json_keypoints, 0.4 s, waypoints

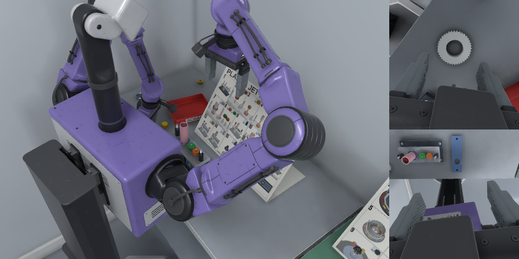R 342 -110 444, 0 0 -100, 0 -100 0, 94. L 322 246 58, -7 17 -98, 93 37 -1, 73. Base. Camera -257 -594 1014, 51 51 -70, 71 -71 0
{"right": {"points": [341.3, -109.9, 563.6, 341.4, -52.8, 443.6, 341.7, -166.8, 443.5]}, "left": {"points": [331.0, 226.1, 176.3, 365.1, 263.6, 58.0, 279.1, 228.9, 58.6]}, "base": [0.0, 0.0, 0.000]}

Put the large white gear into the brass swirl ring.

{"right": {"points": [341.0, -109.8, 563.8, 341.1, -52.7, 443.9, 341.4, -166.7, 443.8]}, "left": {"points": [324.3, 240.5, 134.5, 357.2, 280.6, 16.8, 271.8, 244.6, 17.2]}}
